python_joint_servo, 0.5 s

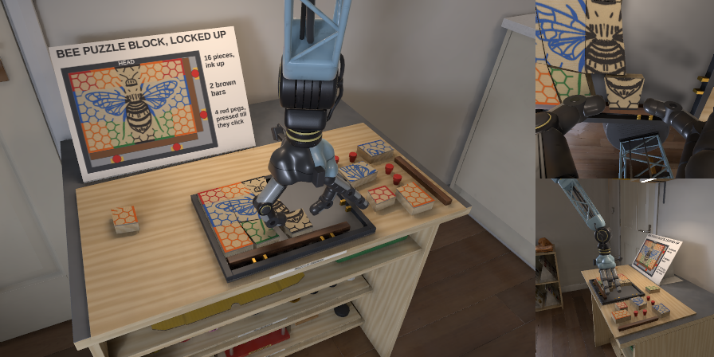R joints -21 47 -34 115 48 33 62, 641 -64 52, 0 -1 -100, -32 -95 1, 51, tips 0 -38 160, 30 125 157, 0 36 162, -30 125 156. Torso joints 505. Camera 263 371 591, 58 -54 -62, -68 -74 1
arm.servo_j([-0.367, 0.820, -0.593, 2.011, 0.839, 0.574, 1.079])
arm.gripper.move(0.051)
arm.move_thumb(0.000, -0.038, 0.160)
arm.move_index(0.030, 0.125, 0.157)
arm.move_middle(0.000, 0.036, 0.162)
arm.move_ring(-0.030, 0.125, 0.156)
torso.move(0.505)

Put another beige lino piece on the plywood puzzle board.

arm.servo_j([-0.347, 0.841, -0.566, 2.006, 0.855, 0.550, 1.053])
arm.move_thumb(0.000, -0.039, 0.160)
arm.move_middle(0.000, 0.037, 0.163)
arm.move_ring(-0.030, 0.126, 0.156)
